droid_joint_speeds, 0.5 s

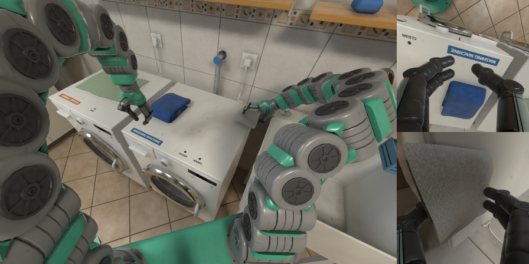R joints 15 12 29 20 -8 18 -97, 606 -461 17, 43 46 -78, 52 58 63, 72, tips 0 -49 146, 12 40 147, -12 40 147. L joints -13 6 0 22 -1 25 -107, 550 100 175, 0 0 -100, 50 87 0, 26, tips 0 22 145, 12 -21 147, -12 -21 146. Camera 26 -19 639, 64 -16 -75, -24 -97 0

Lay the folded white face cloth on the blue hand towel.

[0.07, 0.01, 0.02, 0.00, 0.13, 0.02, -0.16, 0.54, 0.000, -0.003, 0.000, 0.000, -0.033, -0.001, 0.000, -0.034, -0.001, 0.00, 0.00, 0.00, 0.00, 0.00, 0.00, 0.00, 0.79, 0.000, 0.000, 0.000, 0.000, 0.000, 0.000, 0.000, 0.000, 0.000]
